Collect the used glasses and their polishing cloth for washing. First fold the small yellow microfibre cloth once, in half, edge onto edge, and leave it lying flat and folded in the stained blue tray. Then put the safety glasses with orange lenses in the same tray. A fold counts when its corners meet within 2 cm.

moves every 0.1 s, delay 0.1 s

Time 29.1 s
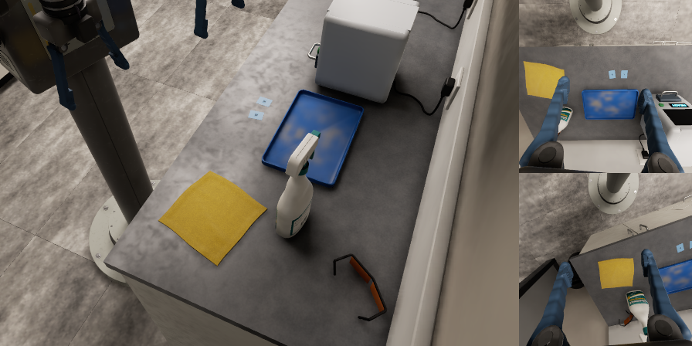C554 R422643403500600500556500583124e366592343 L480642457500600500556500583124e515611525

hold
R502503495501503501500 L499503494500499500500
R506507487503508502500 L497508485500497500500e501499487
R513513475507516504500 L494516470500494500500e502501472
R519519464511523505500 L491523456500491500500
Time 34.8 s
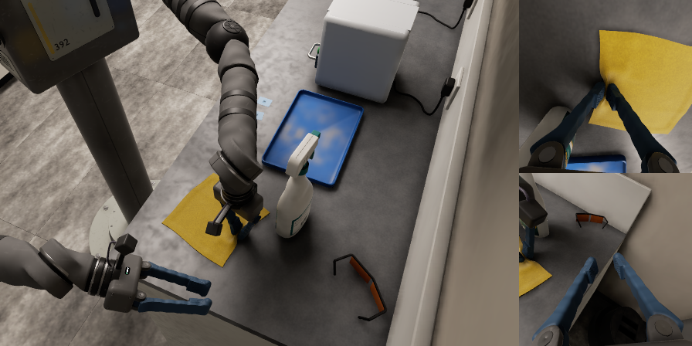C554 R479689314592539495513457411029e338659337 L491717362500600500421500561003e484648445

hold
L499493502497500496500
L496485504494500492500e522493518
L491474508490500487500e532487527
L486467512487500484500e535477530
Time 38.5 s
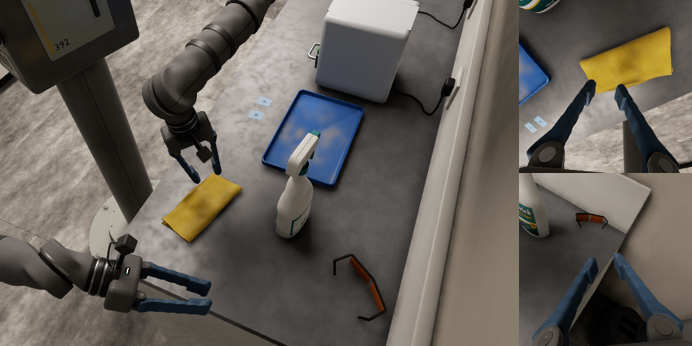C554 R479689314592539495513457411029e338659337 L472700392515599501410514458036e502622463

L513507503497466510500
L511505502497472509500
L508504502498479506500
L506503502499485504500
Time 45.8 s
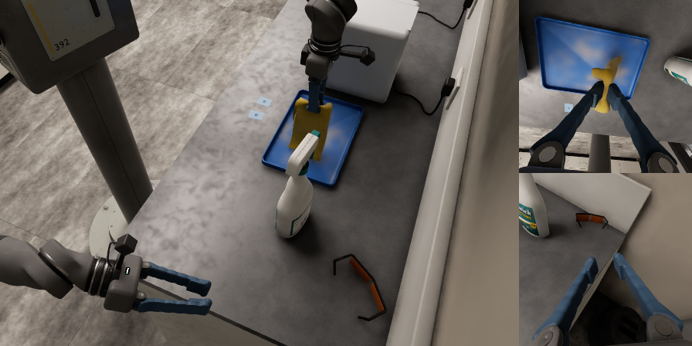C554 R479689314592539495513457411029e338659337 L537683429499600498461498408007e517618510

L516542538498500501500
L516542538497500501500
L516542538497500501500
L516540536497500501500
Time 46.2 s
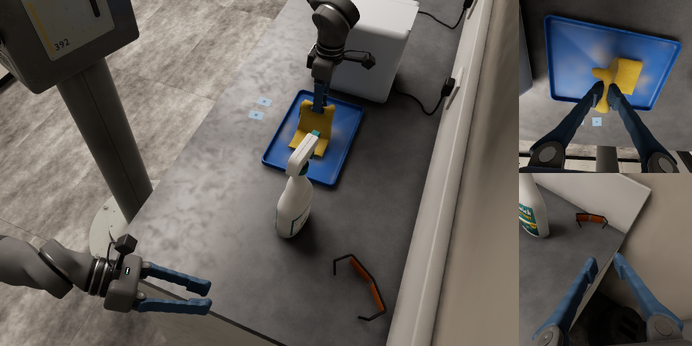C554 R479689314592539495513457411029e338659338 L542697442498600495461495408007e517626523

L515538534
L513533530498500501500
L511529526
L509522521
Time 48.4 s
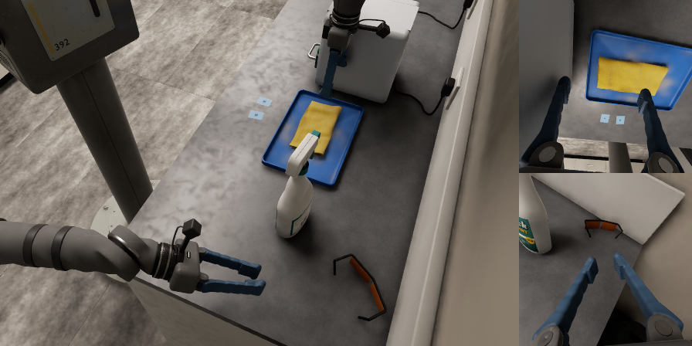C554 R505696326591541498518456412029e363665341 L552686460500600498460498408124e514622536

R555517526499499502500 L508488501502500500500
R552516524499499502500 L505501500
R546514521499499501500 L502506500
R538512518499499501500
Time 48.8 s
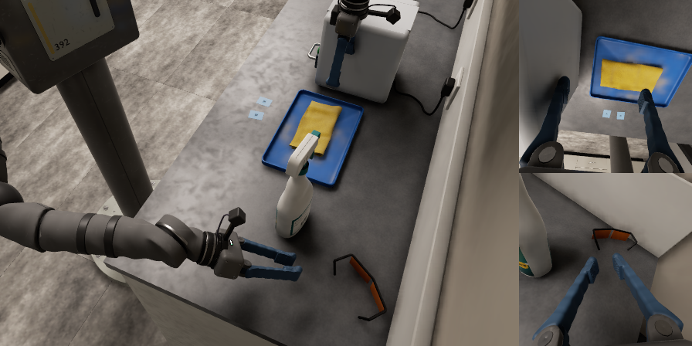C554 R523702335590543499520455413026e382666349 L555679460500600500461500408124e515619533

R528509513 L500502500
R520506509499500501500
hold
R506502502
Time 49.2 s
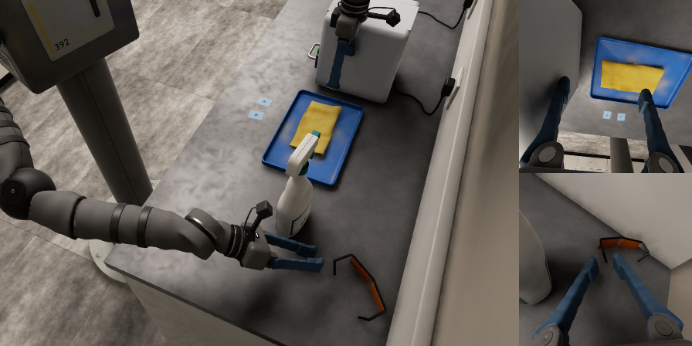C554 R534705340590544500522454414026e393666356 L555680460500600500461500408124e515619533

hold
hold
hold
hold
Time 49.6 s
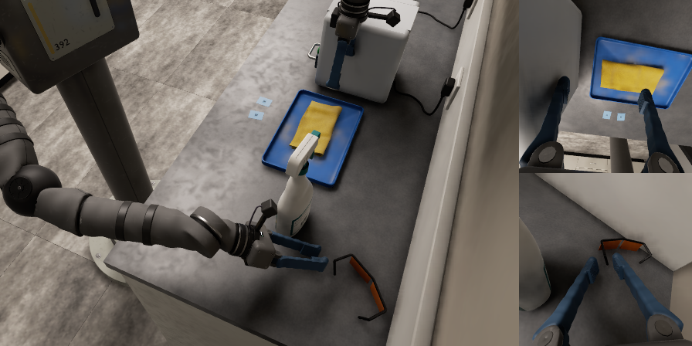C554 R535706341590544499522454414026e395666357 L555680460500600500460500408124e515619533

R509504501500501497500
R518508502501501494500
R526511502501502494500
R528512500501502495500
R525511498
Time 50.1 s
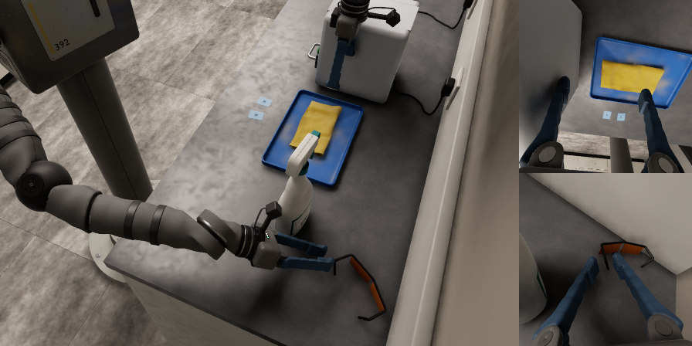C554 R540707341592540499519454413026e400668362 L555680460500600500461500408124e515619533

R520511500
R512508501
hold
hold
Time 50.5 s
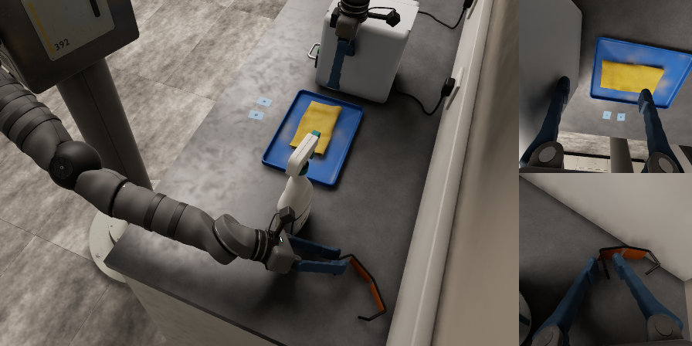C554 R547710341593537499517454413026e411667374 L555680460500600500460500408124e515619533

R501500499500501500473
hold
hold
hold
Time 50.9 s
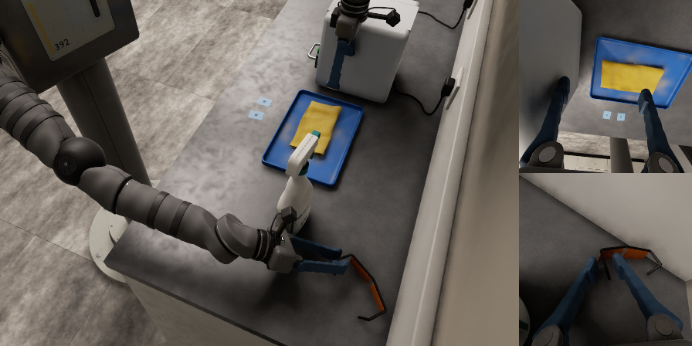C554 R547711341593537498517454413025e412666375 L555680460500600500460500408124e515619533

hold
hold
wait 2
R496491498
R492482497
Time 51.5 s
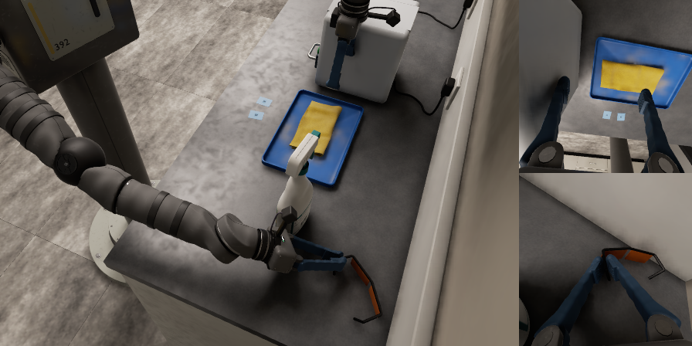C554 R548711341593537498516454413004e412666375 L555680460500600500460500408124e515619533

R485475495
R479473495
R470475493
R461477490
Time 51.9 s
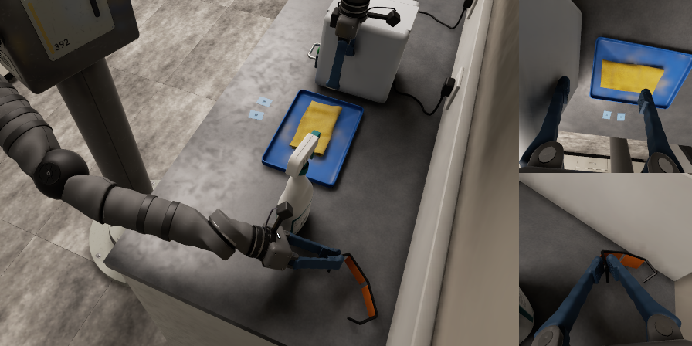C554 R544704340593537497516453413006e404666365 L555680460500600500460500408124e515619533

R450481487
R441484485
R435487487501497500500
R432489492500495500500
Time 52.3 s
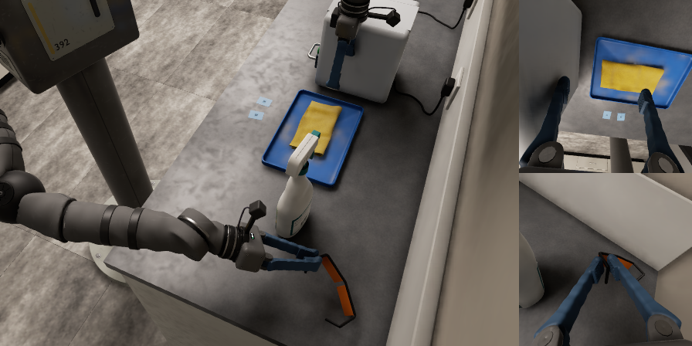C554 R529697335593538497516453413007e387664351 L555680460500600500460500408124e515619533

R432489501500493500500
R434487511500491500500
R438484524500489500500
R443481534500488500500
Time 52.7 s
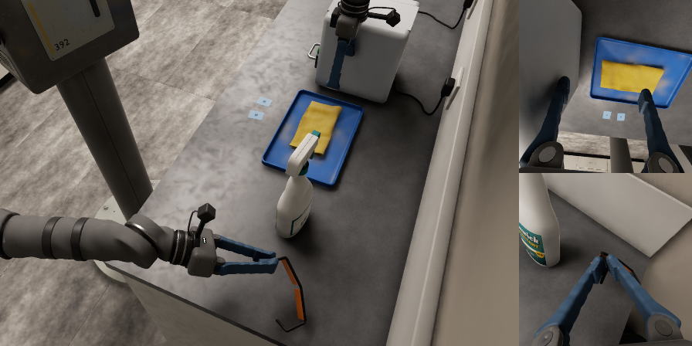C554 R507694334593538502521453414005e364663341 L555680460500600500460500408124e515619533

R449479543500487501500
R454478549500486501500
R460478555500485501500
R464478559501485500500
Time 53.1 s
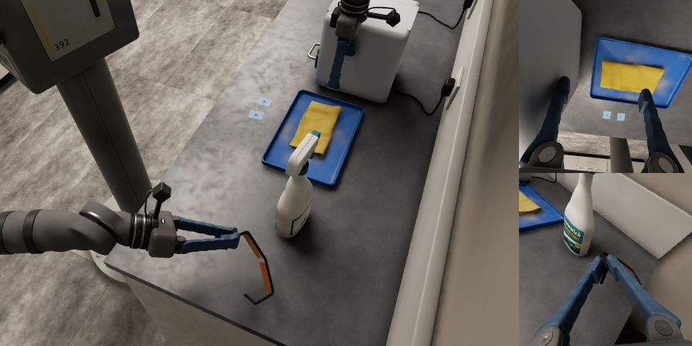C554 R489688346591538514532453418004e346659337 L555680460500600500460500408124e515619533

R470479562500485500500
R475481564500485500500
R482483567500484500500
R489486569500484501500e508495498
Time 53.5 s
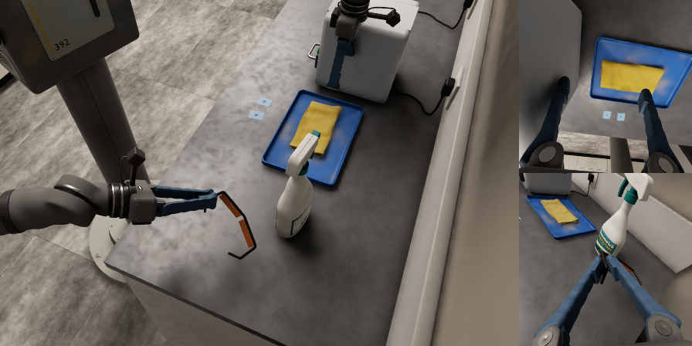C554 R478681365588539528545453424004e338656336 L555680460500600500460500408124e515619533

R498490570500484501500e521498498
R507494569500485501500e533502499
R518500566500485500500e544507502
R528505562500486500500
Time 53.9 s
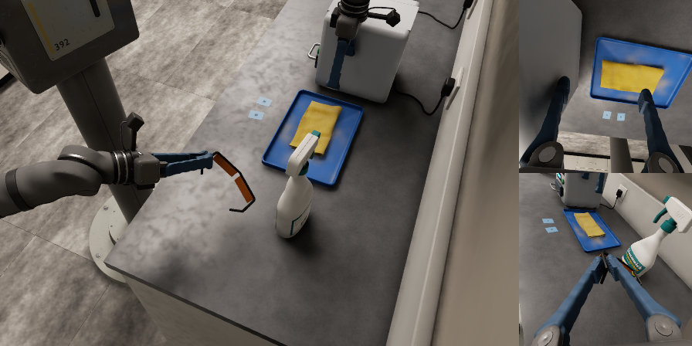C554 R476678388581540543558453433004e343655336 L555680460500600500460500408124e515619533

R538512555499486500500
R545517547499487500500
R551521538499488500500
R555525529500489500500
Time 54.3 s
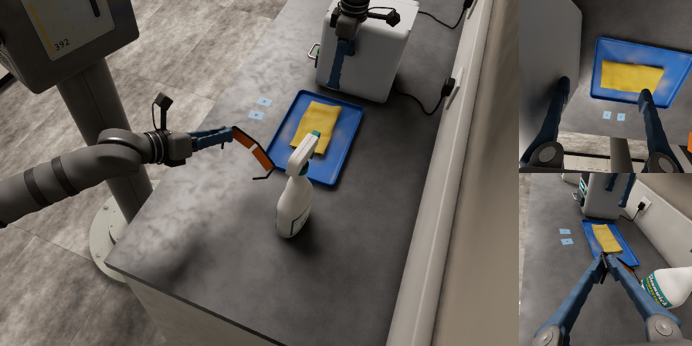C554 R487681407573540555568453444004e362659339 L555680460500600500460500408124e515619533

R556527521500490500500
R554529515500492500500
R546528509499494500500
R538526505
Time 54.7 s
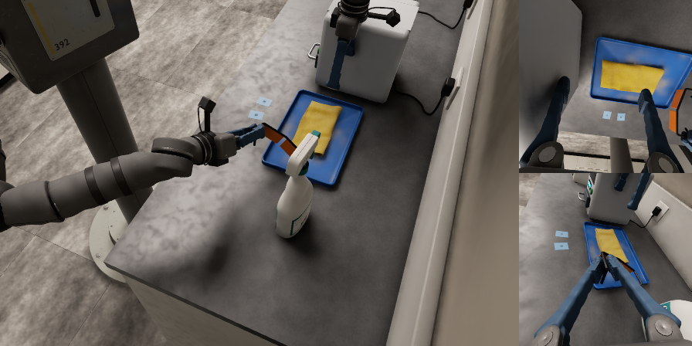C554 R505689416565540565575454453004e383665349 L555680460500600500460500408124e515619533

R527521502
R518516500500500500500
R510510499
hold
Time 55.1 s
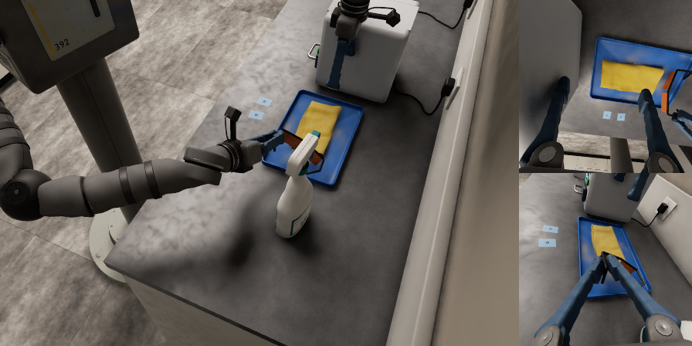C554 R515697417563541566577453456004e392669357 L555680460500600500460500408124e515619533

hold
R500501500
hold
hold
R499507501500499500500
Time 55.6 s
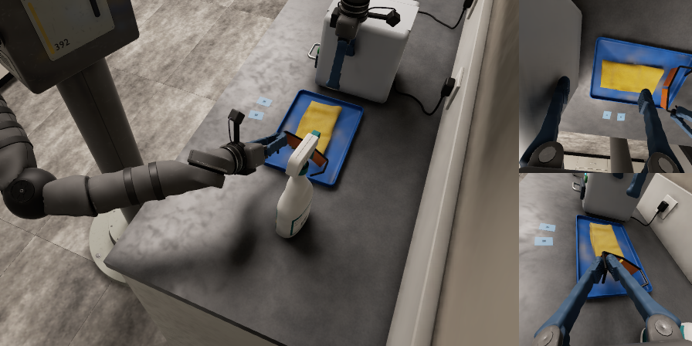C554 R516698417563541566577453456004e393669358 L555680460500600500460500408124e515619533

R499513503
R498518503500498500500
R499520503500498500500
R499521502
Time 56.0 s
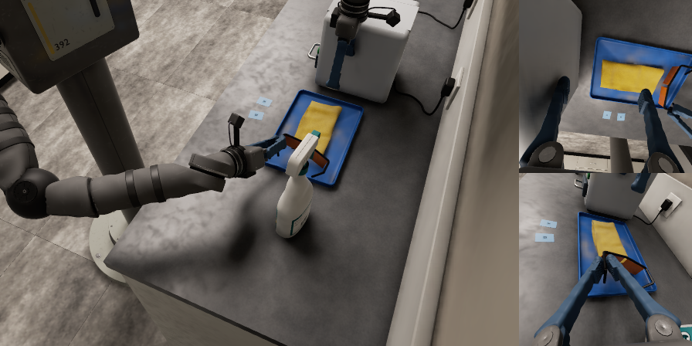C554 R516702418562541567577453457004e393671359 L555680460500600500460500408124e515619533

R501520500
R501518499
R501515498500500500514
hold
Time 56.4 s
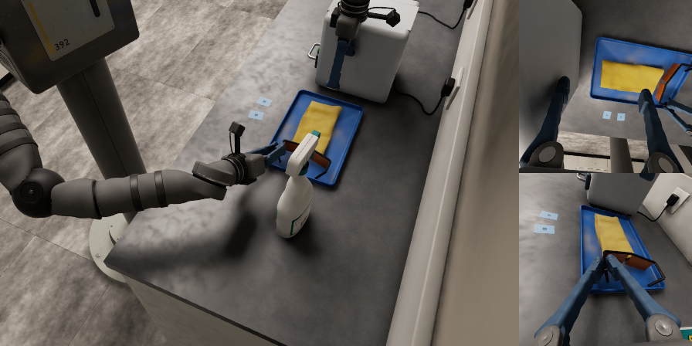C554 R516708418561540568578453458004e394675361 L555680460500600500460500408124e515619533

hold
R500502500
hold
hold
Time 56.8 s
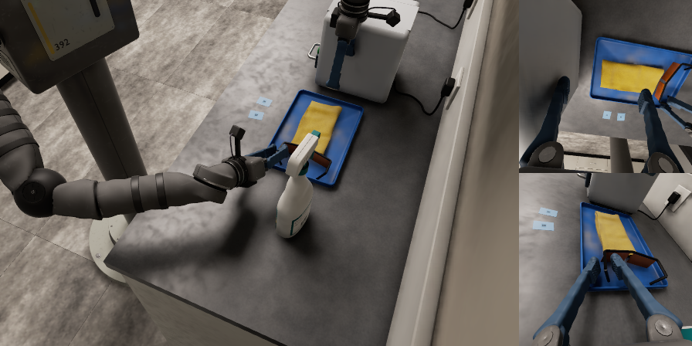C554 R516710418561540568578453458020e394676362 L555680460500600500460500408124e515619533

hold
R494492496
R487485492
R479476487
R474471485500500500529
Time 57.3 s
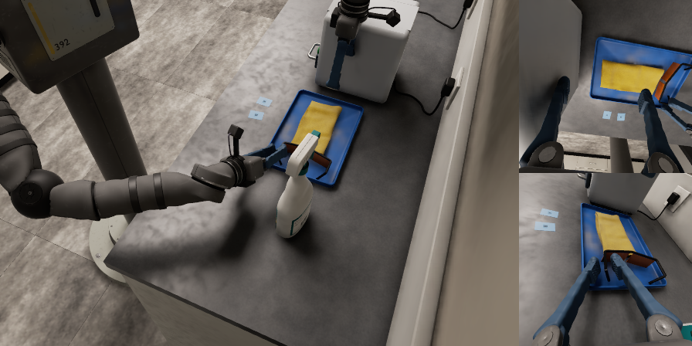C554 R515708417561540568578453458020e392675360 L555680460500600500460500408124e515619533

R469465483
R465461482500499500540
R462458481500499500540
R460455481500499500540
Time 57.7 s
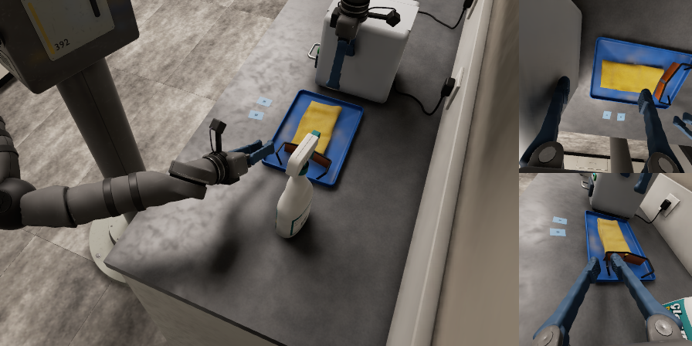C554 R505698411562541567577453458020e383670351 L555680460500600500460500408124e515619533

R462458482500499500540
R467463484501499500540
R475472488501499500540
R482480492501499500540
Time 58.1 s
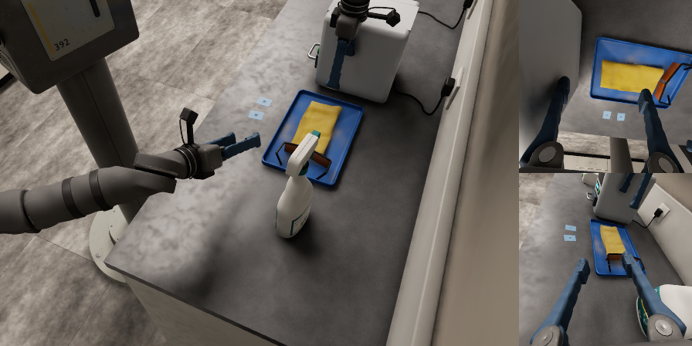C554 R493684405562541567577453458060e371663343 L555680460500600500460500408124e515619533

R490488496500499500540
R496495498500500500525
hold
hold
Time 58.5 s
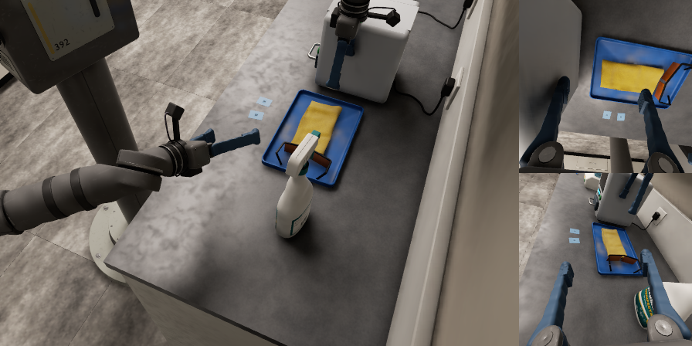C554 R488679403561540568578453458124e367660341 L555680460500600500461500408124e515619533

hold
R500500500
hold
hold
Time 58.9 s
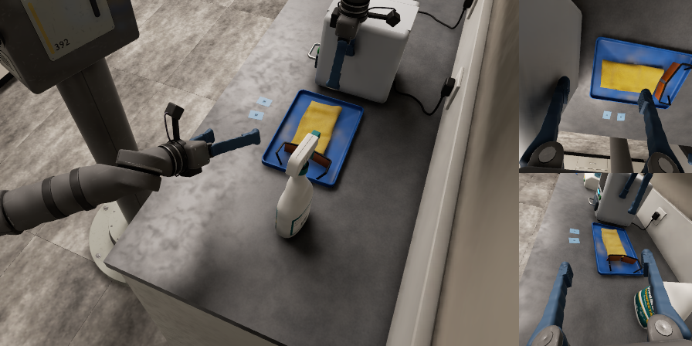C554 R488679403562540568577453458124e367660341 L555680460500600500460500408124e515619533

hold
hold
hold
hold
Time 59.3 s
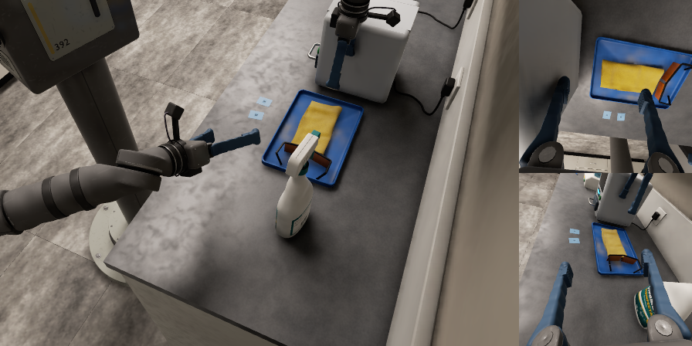C554 R488679403562540568577453458124e367660341 L555680460500600500460500408124e515619533

done
